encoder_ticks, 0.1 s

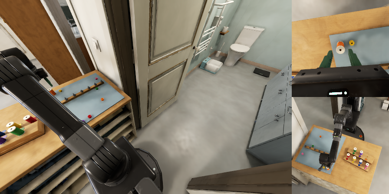R joints -11 60 31 0 89 14, 769 70 93, 0 0 -100, -5 -100 0, 47. Torso joints 396. Base. Head -45 48. Camera -111 -55 576, 47 -47 -74, -71 -71 0
1924,2730,2403,2049,3056,2204,47,396,0,0,2048,1535,2595

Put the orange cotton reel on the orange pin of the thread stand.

1924,2731,2418,2049,3040,2204,47,396,0,0,2048,1535,2595
